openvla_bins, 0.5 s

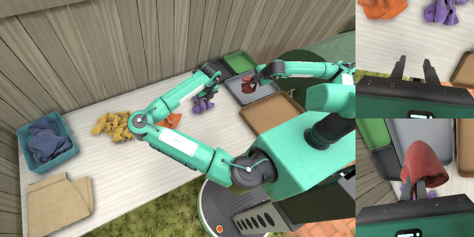R 456 -236 1161, -20 7 98, 30 95 0, 9. L 137 -86 1004, -2 53 85, 90 -37 25, 40. Base. Camera 1067, 2 -53 -85

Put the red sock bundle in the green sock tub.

128 128 128 128 128 128 13 128 128 128 128 128 128 92 141 72 128
